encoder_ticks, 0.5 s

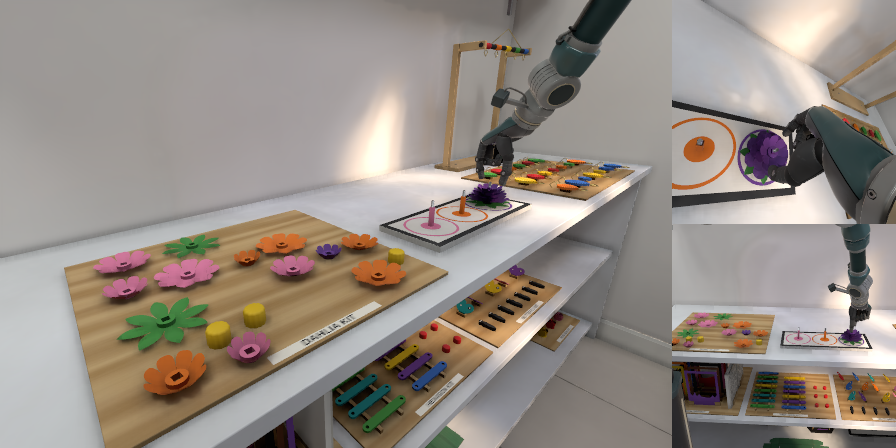R joints 67 97 -128 72 40 3 79, 261 -698 80, 0 3 -100, 80 -60 -1, 34, tips 15 13 125, 15 80 125, 6 43 74, -10 40 66, -21 39 60. Torso joints 815. Base. Camera 100 158 261, 54 -77 -35, -82 -57 -2
2816,3148,596,2872,2502,2087,2941,34,15,13,125,15,80,125,6,43,74,-10,40,66,-21,39,60,815,0,0,2048

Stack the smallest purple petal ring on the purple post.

2684,3160,729,2891,2428,2086,3021,34,15,12,125,15,80,125,6,43,74,-10,40,66,-21,39,60,815,0,0,2048
